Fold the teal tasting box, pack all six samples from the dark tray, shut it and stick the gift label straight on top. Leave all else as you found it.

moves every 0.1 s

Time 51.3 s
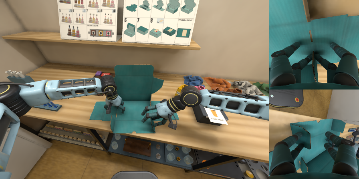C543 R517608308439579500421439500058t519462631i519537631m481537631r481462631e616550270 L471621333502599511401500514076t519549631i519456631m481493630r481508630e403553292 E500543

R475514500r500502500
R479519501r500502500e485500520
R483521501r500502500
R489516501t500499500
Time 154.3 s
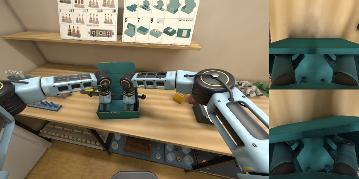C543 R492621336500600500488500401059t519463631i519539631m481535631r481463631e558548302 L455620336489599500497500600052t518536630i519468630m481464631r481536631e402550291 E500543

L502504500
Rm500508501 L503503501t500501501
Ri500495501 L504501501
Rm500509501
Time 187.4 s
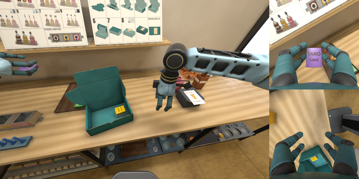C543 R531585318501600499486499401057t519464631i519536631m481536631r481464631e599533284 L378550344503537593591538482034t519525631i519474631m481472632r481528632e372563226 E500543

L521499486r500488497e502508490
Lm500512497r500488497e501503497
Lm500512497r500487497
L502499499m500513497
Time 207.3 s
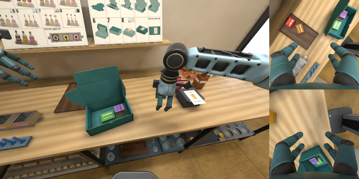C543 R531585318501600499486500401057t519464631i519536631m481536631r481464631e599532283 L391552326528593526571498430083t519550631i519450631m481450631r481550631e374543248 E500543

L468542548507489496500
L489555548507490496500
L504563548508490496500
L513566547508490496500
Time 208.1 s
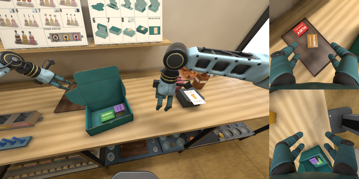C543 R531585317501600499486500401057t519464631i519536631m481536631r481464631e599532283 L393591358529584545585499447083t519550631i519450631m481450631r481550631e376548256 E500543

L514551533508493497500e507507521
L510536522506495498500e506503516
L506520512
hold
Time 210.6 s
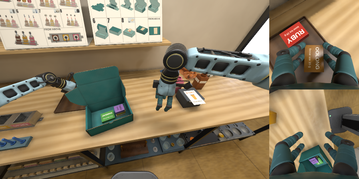C543 R531586317501600499486499401057t519464631i519536631m481536631r481464631e599533283 L400616372528581552588500452039t519528631i519473631m481467631r481533631e382553269 E500543

Lt500503500i500497500m500503500r500497500
Lm500503500r500497500
Li500491502m500504500
Lt500502501m500505500r500495500
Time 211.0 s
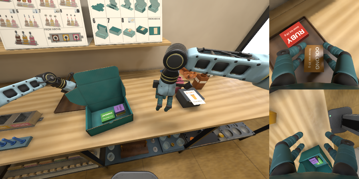C543 R531586317501600499486499401057t519464631i519536631m481536631r481464631e599533283 L400616372528581552588500452042t519530631i519472630m481466631r481534631e382553269 E500543

Lm500506500
L499487494500501500500m500507500r500494500
L495463485500503500500
L491441474500505500500m500508499r500493499
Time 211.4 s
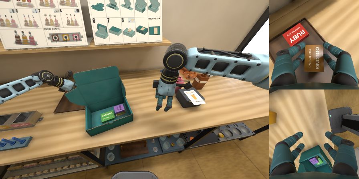C543 R531586317501600499486499401057t519464631i519536631m481536631r481464631e599533283 L399610370529581551587500451044t519531631i519470631m481467632r481534632e381552267 E500543

L488429464500507500500r500492499
L486427459500508500500m500508499
L485427457499509500500m500509499r500491499
L485428457499510500500r500490499
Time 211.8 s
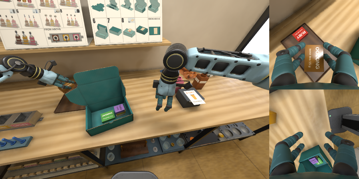C543 R531586317501600499486499401057t519464631i519536631m481536631r481464631e599533283 L394587357533581549583501444044t519531631i519470631m481467632r481534632e376549255 E500543

L485428456499510500500m500510498r500490498
L486428455499510500500r500489498
L488428454499510500500m500511498
L500433452499510500500r500489498
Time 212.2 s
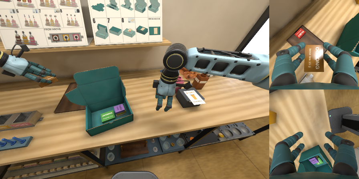C543 R531586317501600499486499401057t519464631i519536631m481536631r481464631e599533283 L389563343538581545576501435044t519531631i519470631m481467631r481533631e374548248 E500543

L517443449499510500500r500488498
L538458448499510500500m500512498
L556475450499509500500r500487498
L567488453499509500500m500513497
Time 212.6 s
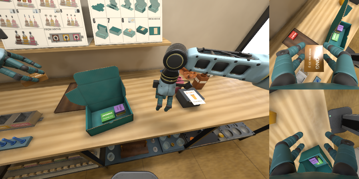C543 R531586318501600499486499401057t519464631i519536631m481536631r481464631e599533283 L401550326542581541569501428045t519531631i519470631m481467631r481533631e373549242 E500543

L573495456499510499500r500487497
L574498457499510499500m500514497r500486497
L575499457499510499500
L575503459499510499500r500485497
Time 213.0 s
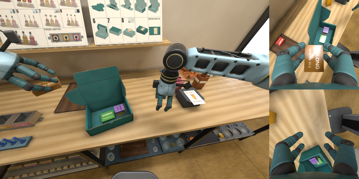C543 R531586318501600499486499401057t519464631i519536631m481536631r481464631e599533284 L425550313545581537562501421045t519531631i519470631m481467631r481533631e372551238 E500543

L576510463499510499500m500515497
L571524475499511499500
L562541491499511499500r500484497
L550557508499510499500m500516497e503497514
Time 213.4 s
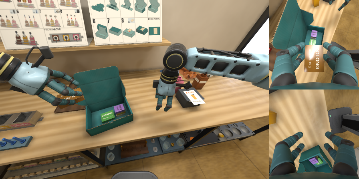C543 R531586318501600499486499401057t519464631i519536631m481536631r481464631e599533284 L448559306549582531553501415045t519531631i519470631m481467631r481533631e372549241 E500543

L539566521500510499500r500483497e503496518
L532570528500510499500m500517497e504495523
L529572531501510499500r500483496e507495530
L526574528501508499500r500482496e509498533
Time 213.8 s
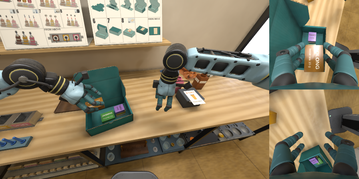C543 R531586318501600499486499401057t519464631i519536631m481536631r481464631e599533283 L459582315553581524543500410045t519531631i519470631m481467631r481533631e374548249 E500543

L521576524501507499500m500518497e510503533
L514572516e508507526
L507562508501502500500m500519496r500482496e506508518
L503546502r500481496
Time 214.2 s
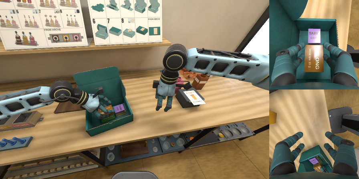C543 R531586317501600499486499401057t519464631i519536631m481536631r481464631e599533283 L463605321554581522538499408045t519531631i519470631m481467631r481532631e376549258 E500543

L501531499m500520496
L500519499
L500511499r500480496
Lm500521496
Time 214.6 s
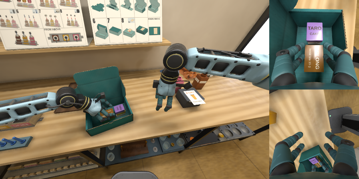C543 R531586317501600499486499401057t519464631i519536631m481536631r481464631e599533283 L463612321554581522538500408045t519531631i519470631m481467631r481532631e377551259 E500543

Lm500521495
Lr500479495
Lm500521495
Lm500522495
Lr500478495
Lt500506500i500493500m500516496r500484497
Lt500518500i500481500m500503500r500497500
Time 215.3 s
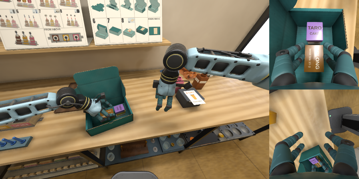C543 R531586317501600499486499401057t519464631i519536631m481536631r481464631e599533283 L463612321554581523538500408050t519533631i519467631m481467631r481533631e377551259 E500543

Lt500528500i500471500m500488503r500512503
Li500476500m500483503r500517503
Lm500479501r500521501
Lm500482498r500518498
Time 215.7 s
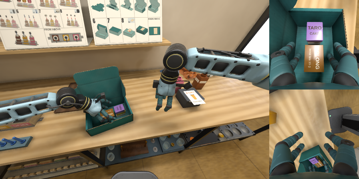C543 R531586317501600499486499401057t519464631i519536631m481536631r481464631e599533283 L463612321554581523538500408101t519559631i519442632m481450634r481550634e377551259 E500543

Lm500487497r500513497
L500500499
L500496499
L501474499
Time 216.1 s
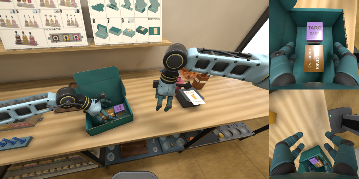C543 R531586317501600499486499401057t519464631i519536631m481536631r481464631e599533283 L463611321554581522538500408102t519559631i519441631m481441631r481559631e377551259 E500543

L501449497
L498431491499496501500
L495426483498492502500
L492426475496488503500
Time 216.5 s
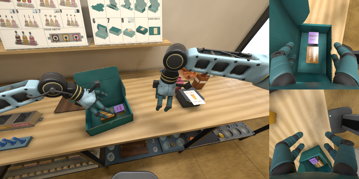C543 R531586317501600499486499401057t519464631i519536631m481536631r481464631e599533283 L462590318552582525543500410102t519559631i519441631m481441631r481559631e376548255 E500543

L490427470496486504500
L489428467496484504500e498485485
L487429467496483504500e500481487
L480430475496482504500
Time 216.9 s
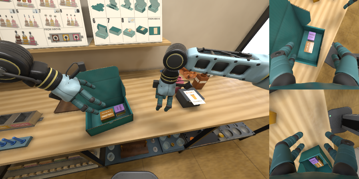C543 R531586318501600499486499401057t519464631i519536631m481536631r481464631e599533283 L458566308543585530559499419102t519559631i519441631m481441631r481559631e375543250 E500543

L471435487496482503500
L459451509497482503500
L451469529498482503500
L446485544498482503500
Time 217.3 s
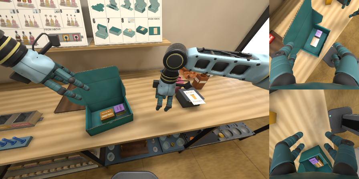C543 R531586318501600499486499401057t519464631i519536631m481536631r481464631e599533284 L444551312534587535574498433102t519559631i519440631m481441631r481559631e375540248 E500543

L444494551499481503500
L444498554500481503500
L444501555501481503500
L446506556501481503500e505494512
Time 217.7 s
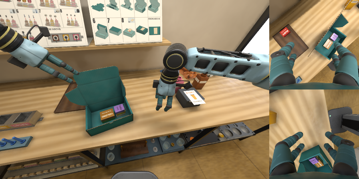C543 R531586318501600499486499401057t519464631i519536631m481536631r481464631e599533283 L428550327526588539585499447102t519559631i519440631m481441631r481559631e376539251 E500543

L449514557502481502500e506494514
L455526557502480502500
L462537555503480502500
L470546554504481502500
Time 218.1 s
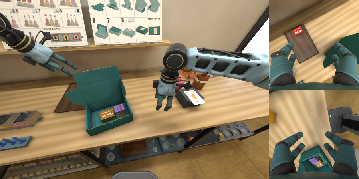C543 R531585317501600499486500401057t519464631i519536631m481536631r481464631e599532283 L411559348515588545595500469102t519559631i519440631m481441631r481559631e378538256 E500543

L475552552504481502500
L478556551505481501500
L479557550506482501500
L480558550506482501500e514507529
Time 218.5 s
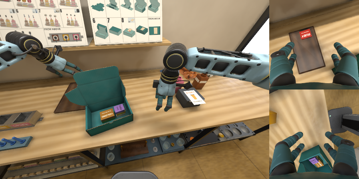C543 R531585317501600499486500401057t519464631i519536631m481536631r481464631e599532283 L404574364505587549599501487102t519559631i519440631m481441631r481559631e381540264 E500543

L480557550507482500500e517508532
L480557550507482500500
L480556548507483500500
L483548541507485500500
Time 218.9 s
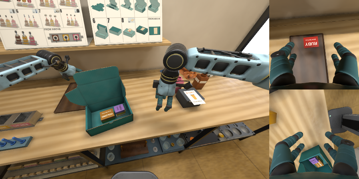C543 R531586317501600499486500401057t519464631i519536631m481536631r481464631e599532283 L397595382494584555600501509102t519559631i519440631m481441631r481559631e387543275 E500543

L486538532506488500500
L492523519
L496511509
hold
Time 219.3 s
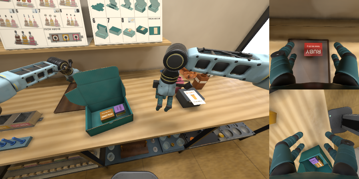C543 R531586317501600499486499401057t519464631i519536631m481536631r481464631e599532283 L394603389490582557599500517102t519559631i519440631m481441631r481559631e393547281 E500543

hold
hold
L498517512t500495500i500505500m500505500r500494500
L496533523501499500500t500489500i500511500m500511500r500488500
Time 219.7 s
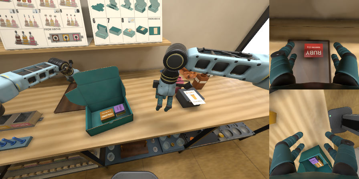C543 R531586317501600499486500401057t519464631i519536631m481536631r481464631e599533283 L393606392490581558598500517098t519557631i519442631m481443631r481557631e393548283 E500543

L496539522t500489500i500511500m500511500
L498533513t500489500i500511500m500511500r500489500
L500519503501500501500t500490500i500511500m500511500r500490500
Lt500498500i500503500m500504500r500496500
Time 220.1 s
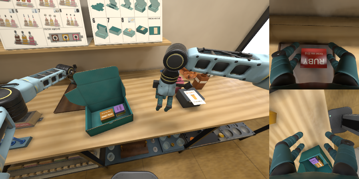C543 R531586317501600499486499401057t519464631i519536631m481536631r481464631e599532283 L392616396490581558598500518071t519543631i519455632m481455631r481545631e400555288 E500543

Lt500494500i500509500m500510500r500490500
Lt500492499i500513499m500514499r500485499
L500500499t500490499i500514499m500516499r500484499
hold
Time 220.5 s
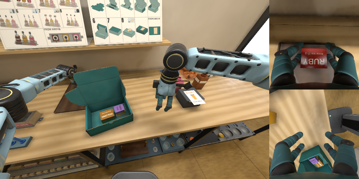C543 R531586317501600499486499401057t519464631i519536631m481536631r481464631e599532283 L392616396489581558598500518052t519535631i519467631m481457631r481543631e400556289 E500543

Lt500504500i500494500m500503500r500497500
Lm500504500
Lr500496500
Lm500505500r500495500
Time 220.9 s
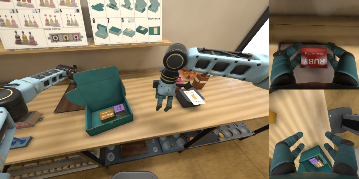C543 R531586317501600499486499401057t519464631i519536631m481536631r481464631e599533283 L392616396489581558598500518063t519540631i519460631m481456631r481544631e400556289 E500543

Lm500506500r500494500
hold
L499487494502502501500m500507500r500493500
L496466486506505502500m500508500r500492500
L492446475511508504500
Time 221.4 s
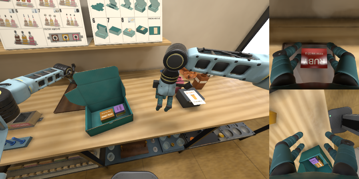C543 R531586317501600499486499401057t519464631i519536631m481536631r481464631e599532283 L391611394490578561599501515064t519540631i519460631m481457631r481544631e397553286 E500543

L489436465515511506500m500509500r500491500
L487434459517513508500r500490500
L487434457517515509500m500510499
L487434458515515510500r500489499
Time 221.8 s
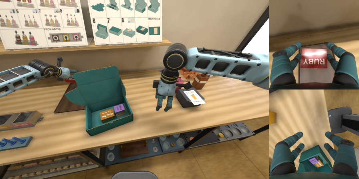C543 R531586317500600499486499401057t519464631i519536631m481536631r481464631e599533283 L387589382493565576600509502064t519540631i519460631m481457631r481543631e381548267 E500543

L487434458514515511500m500511499
L487434458513514512500r500488499
L486434458511514513500m500512500
L491436456510514513500r500488500
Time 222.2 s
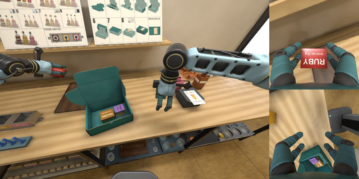C543 R531586317501600499486499401057t519464631i519536631m481536631r481464631e599533283 L382567369498552585596524488064t519540631i519460631m481457631r481543631e374550248 E500543

L499439452508514513500m500513500r500487500
L513449448507513511500
L530463445505513510500m500514499r500486499e498521464
L544478445504514508500e501525468
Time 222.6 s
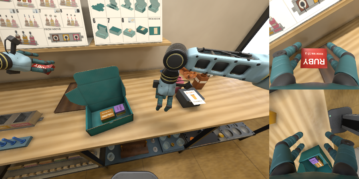C543 R531585318501600499486499401057t519464631i519536631m481536631r481464631e599532283 L387552352504546589590537477064t519540631i519460631m481457631r481543631e372555235 E500543

L554490446503515507500r500485499
L558495448502515504500m500515499
L560499449500515503500r500484499
L555500453498514502500m500516499
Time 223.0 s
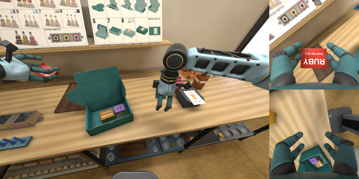C543 R531586318501600499486499401057t519464631i519536631m481536631r481464631e599533284 L403550337514544589584542466064t519540631i519460631m481457631r481543631e373564226 E500543

L546500461497512501500
L533500473497509500500m500517499r500483499
L519500485
Lr500482499
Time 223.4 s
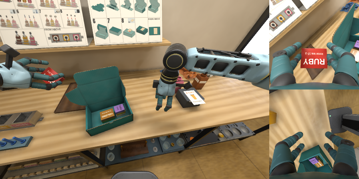C543 R531586318501600499486499401057t519464631i519536631m481536631r481464631e599533284 L416551326523546586579542456064t519540631i519460631m481457631r481543631e373566222 E500543

L503499497m500518499
hold
Lm500519499r500481499
hold
Lm500519499r500480499e499497497
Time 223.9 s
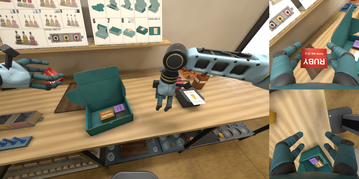C543 R531586318501600499486499401057t519464631i519536631m481536631r481464631e599533284 L416551326524546585579542455064t519540631i519460631m481457631r481543631e373566222 E500543

Lm500520498e500488494
Le500482490
Lm500521498r500479498e500479487
Le501477487
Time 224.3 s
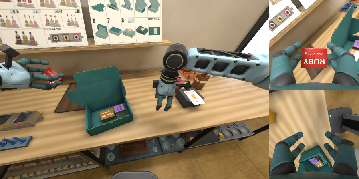C543 R531586318501600499486499401057t519464631i519536631m481536631r481464631e599533284 L416550326524546585579542455064t519540631i519460631m481457631r481542631e373562219 E500543

Le503477485
Re500499500 Lm500522498r500478497e503475486
Le504473484
Le506468485
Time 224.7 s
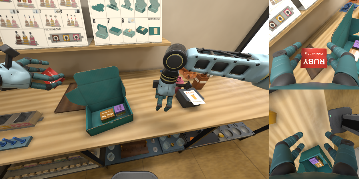C543 R531586318501600499486499401057t519464631i519536631m481536631r481464631e599533284 L416551326524546585579542455064t519540631i519460631m481457631r481542631e374554215 E500543

Lm500523497r500477497e507468484
Le510464485
Lm500524497e513461486
Le515459484
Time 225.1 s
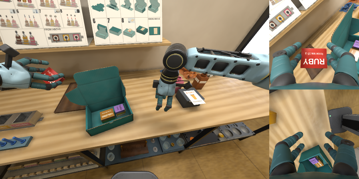C543 R531586318501600499486499401057t519464631i519536631m481536631r481464631e599532284 L416550326524547585579542455064t519540631i519460631m481457631r481542631e377543209 E500543

Lr500476496e519456486
Lm500525496e518462490
hold
Lr500476496
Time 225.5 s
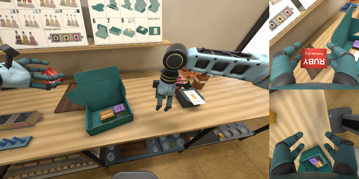C543 R531586318501600499486499401057t519464631i519536631m481536631r481464631e599532284 L416550326524547585579542455064t519540631i519460631m481458631r481542631e383530206 E500543

Lm500526496r500475496
hold
hold
Lm500526496r500474496
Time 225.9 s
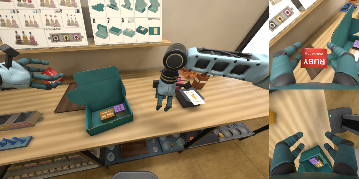C543 R531586318501600499486499401057t519464631i519536631m481536631r481464631e599532284 L416550326524546585579542455064t519540631i519460631m481458631r481542631e383530205 E500543

L503500490498502500500m500527496
L509502468493507500500r500473496
L522508453488512499500
L540520458484516499500
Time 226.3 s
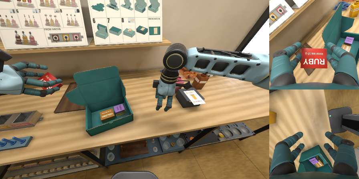C543 R531586318501600499486499401057t519464631i519536631m481536631r481464631e599532284 L420552317530553579576537446064t519540631i519460631m481458631r481542631e384534201 E500543

L555532476482517499500m500528495
L563541498482518499500r500472495
L561542510483516500500
L551535511486514499500
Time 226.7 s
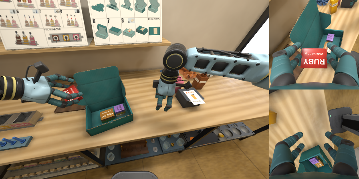C543 R531586318501600499486499401057t519464631i519536631m481536631r481464631e599532284 L440565315544567560563525427064t519540631i519460631m481458631r481542631e378535212 E500543

L540527509490511500500m500529495r500471495
L532521506492509500500
L530519506493508500500
L532526509491508500500r500470495e503598582
